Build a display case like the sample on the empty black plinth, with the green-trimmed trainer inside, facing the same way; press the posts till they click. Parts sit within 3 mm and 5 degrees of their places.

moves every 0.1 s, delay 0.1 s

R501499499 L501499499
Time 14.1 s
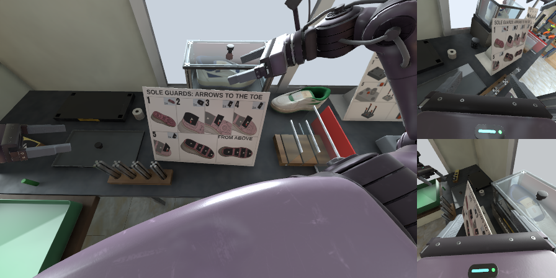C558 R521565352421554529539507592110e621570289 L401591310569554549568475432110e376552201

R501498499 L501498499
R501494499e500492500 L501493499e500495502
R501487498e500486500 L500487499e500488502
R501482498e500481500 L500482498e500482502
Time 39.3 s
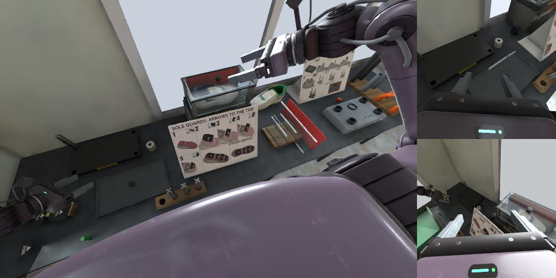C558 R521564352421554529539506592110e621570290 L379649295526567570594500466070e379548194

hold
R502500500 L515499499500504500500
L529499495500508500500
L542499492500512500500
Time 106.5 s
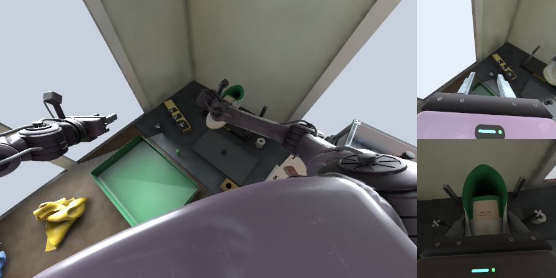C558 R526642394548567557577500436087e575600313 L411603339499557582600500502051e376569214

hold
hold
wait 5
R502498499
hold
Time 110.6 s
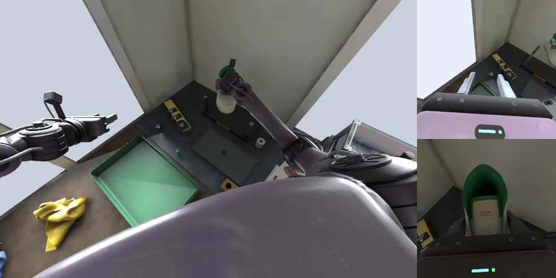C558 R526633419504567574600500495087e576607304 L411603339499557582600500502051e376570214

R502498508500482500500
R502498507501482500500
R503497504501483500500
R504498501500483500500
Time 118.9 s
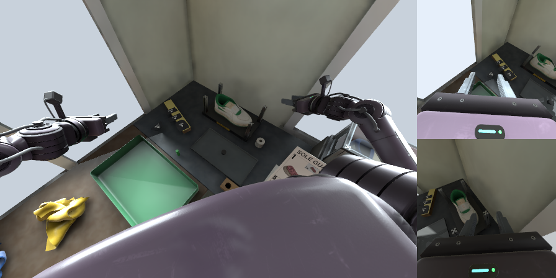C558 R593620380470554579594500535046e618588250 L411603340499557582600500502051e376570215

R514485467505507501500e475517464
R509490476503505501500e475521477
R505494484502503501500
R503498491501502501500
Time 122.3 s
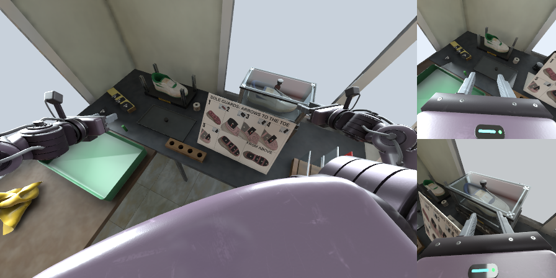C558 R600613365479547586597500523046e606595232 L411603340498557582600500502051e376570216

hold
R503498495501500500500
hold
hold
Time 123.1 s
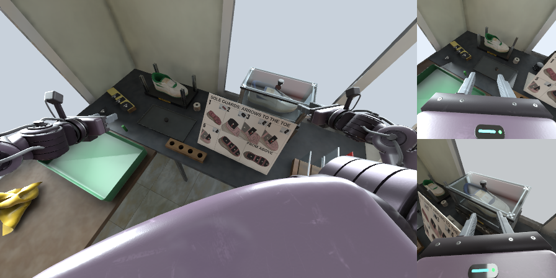C558 R601613364480547586597500523046e606595232 L411604340499557582600500502051e376570216

R535508475494509499500e489506491
R541512471493510499500e491503490
R542517469493511499500e487507491
R541521469493511500500e485508491
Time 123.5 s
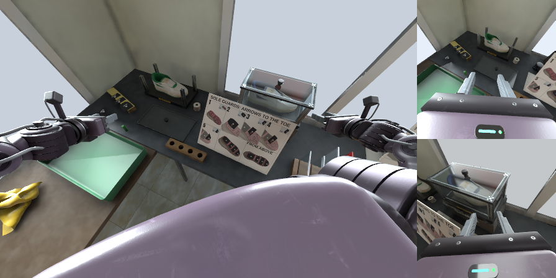C558 R617618354492555583600500509046e602596227 L411603340498557582600500502051e376570216

R539523469494511500500
R539524467495511500500
R539523466496511500500
R538522466497511500500
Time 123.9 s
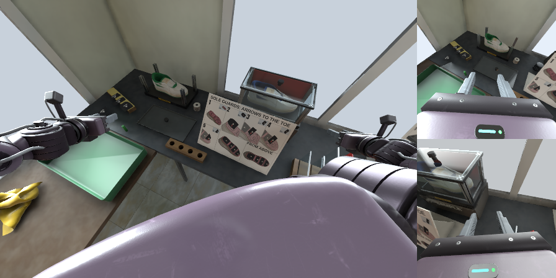C558 R634628340506562578600500492046e596598221 L411603340499557582600500502051e376570216

R537523465497511500500
R537522465498511500500e488502491
R536522465499511500500
R535522465500511500500
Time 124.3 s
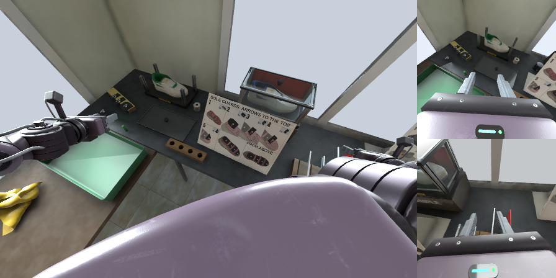C558 R651638325518565574597500476046e592597217 L411603340499557582600500502051e376570216

R532521466500510500500
R529518470500509500500
R522513477500507499500
R514508485500505499500e495504500
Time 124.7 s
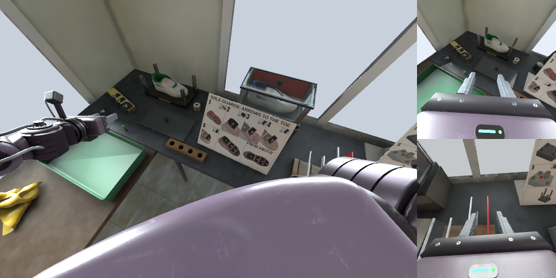C558 R664647312528565571593500462046e588597214 L411603340499557582600500502051e376570216

R507504491501503500500
R503502495
R501500497500501500500
hold
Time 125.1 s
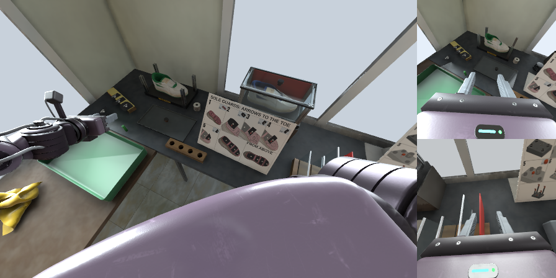C558 R667649309531564570591500459046e587598214 L411603340499557582600500502051e376570216

R500500499
hold
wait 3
R492499497
R485499495
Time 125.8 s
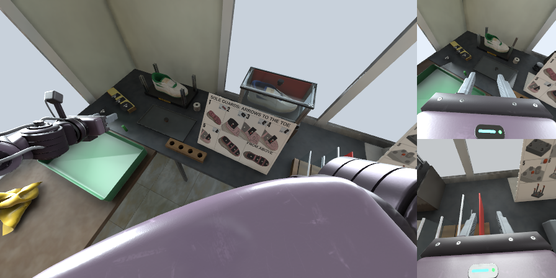C558 R667649309532564570591500459046e587598214 L411603340499557582600500502051e376570216

R485499495
R488499496
R493499498
R497500498
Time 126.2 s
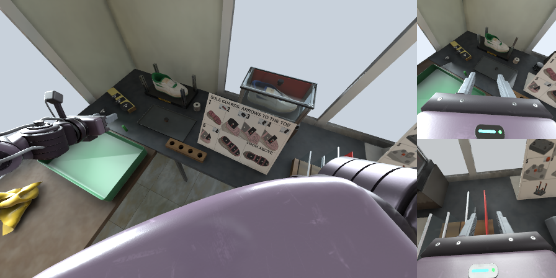C558 R661649308532564570591500459046e582599211 L411603340498557582600500502051e376570216

R499500499
hold
hold
hold
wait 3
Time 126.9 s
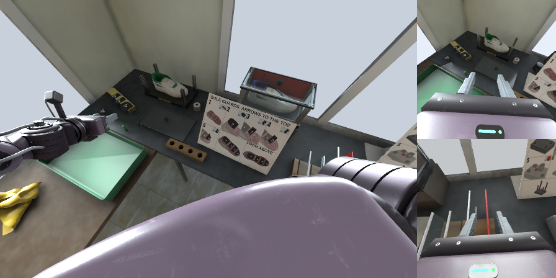C558 R660649307532564570591500459046e581598211 L411603340499557582600500502051e376570216

hold
hold
R501500499
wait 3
R498511493497500501487
R496522489494500502478
R496525490495500503500e500502503
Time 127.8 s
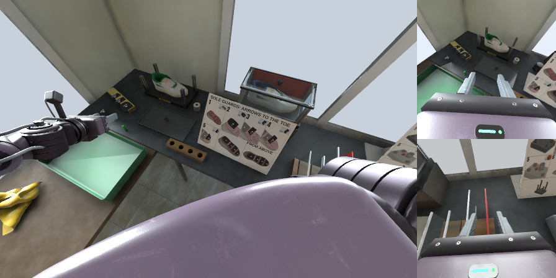C558 R660651306531566568591500459046e582598211 L411603340499557582600500502051e376570216

R498524493496500502472e500505505
R499522496
R500518498500500500488
R500512498
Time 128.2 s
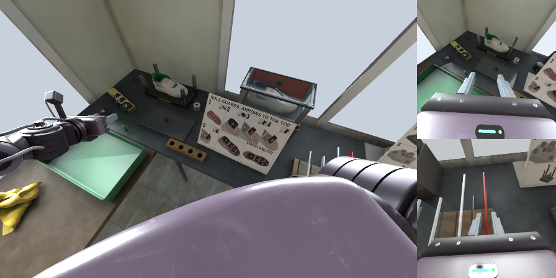C558 R659661304529571564591500459018e582600212 L411603340499557582600500502051e376570216

R500506499500500500500
R500502499
hold
R500499499500500500484
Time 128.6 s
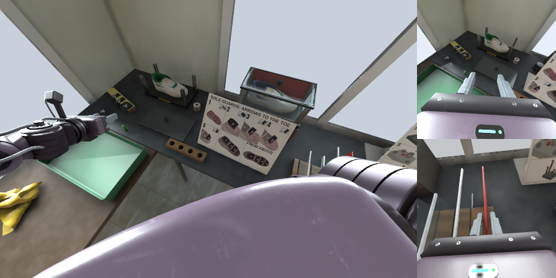C558 R659665304529571564591500459016e581601213 L411603340499557582600500502051e376570216

hold
hold
hold
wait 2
R501487498
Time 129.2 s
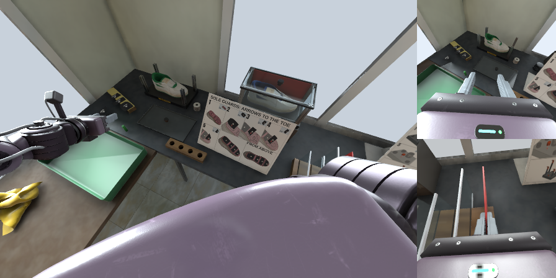C558 R659665304529571564591500459004e581601213 L411603340499557582600500502051e376570216

R500474499
R499466501
R497463505501498500500e502494496
R493457512502496499500e501503504
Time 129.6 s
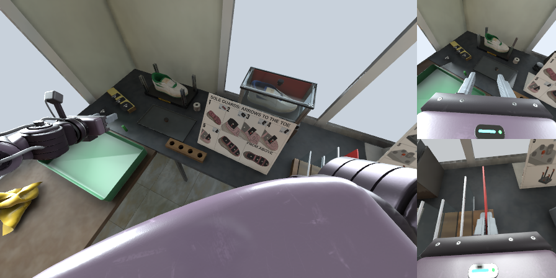C558 R659656304529571564591500459004e582598211 L411603340498557582600500502051e376570216

R489453519503495499500e504503505
R487452523503494499500e511499505
R486452525503493499500e512503511
R483454528504492499500e514504514
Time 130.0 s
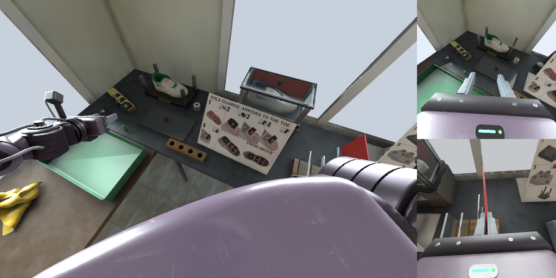C558 R654636312525568568594500465004e585598212 L411603340498557582600500502051e376570216

R480458530505491499500e517500512
R477461532505489499500e519497512
R476462534505489499500
R475462533505489499500
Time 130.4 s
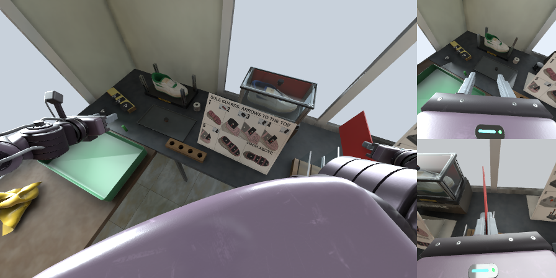C558 R646618325516564575598500479004e592598218 L411603340498557582600500502051e376570216

R473461531505489499500
R473460529505489499500
R471460528505488500500e524487515
R466465528506487500500e521489517
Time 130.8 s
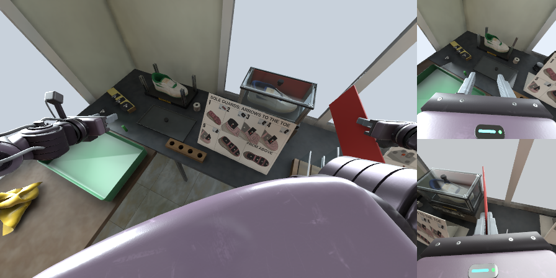C558 R634601339504558581600500495004e602595225 L411604340498557582600500502051e376570216

R462471528506486500500
R456476527506484501500
R451481524506483501500
R449482520505483501500
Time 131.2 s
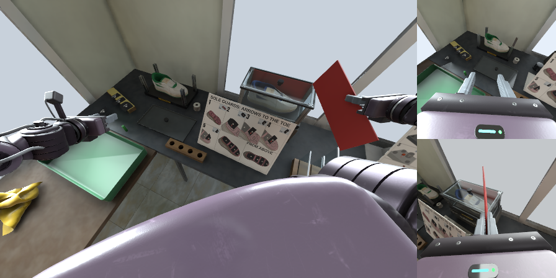C558 R617588352485551585599500517004e610591233 L411603340498557582600500502051e376570216

R448481517505483502500
R448480514505483502500
R447482510504483501500
R445487505503483501500
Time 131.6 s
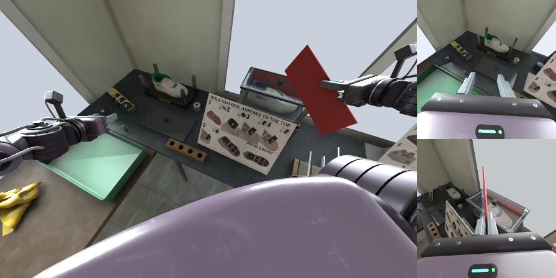C558 R595581360463545581591500542004e614590243 L411603340498557582600500502051e376570216

R443493501503483502500
R442497496503484502500
R443500492502484502500
R446508489501485501500e500503512
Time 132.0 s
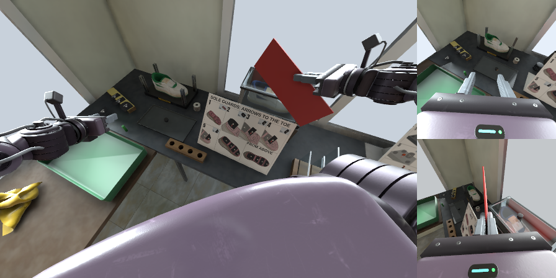C558 R570578362442541571577500563004e617589250 L411603340498557582600500502051e376570215

R449517488501486500500e498505509
R451523487501487501500
R453526485500487500500
R454526483500488500500
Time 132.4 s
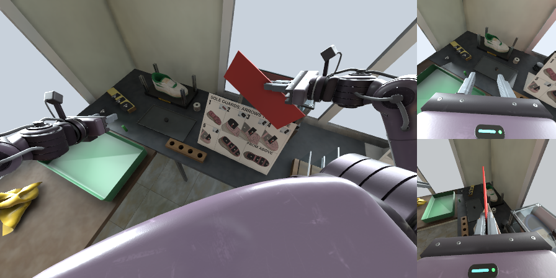C558 R546585357428539557562500579004e616591254 L411603340498557582600500502051e376570215

R453525481500488499500
R453524480499488499500
R454524480499488499500
R454523480499489499500
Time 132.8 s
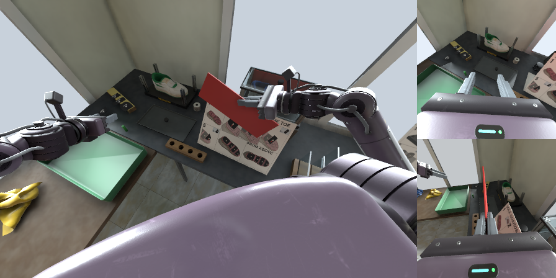C558 R526596350419541542546500589004e617591258 L411603340498557582600500502051e376570215

R453522479499489498500
R453520478500489498500
R454519477500489497500
R459517479499490497500
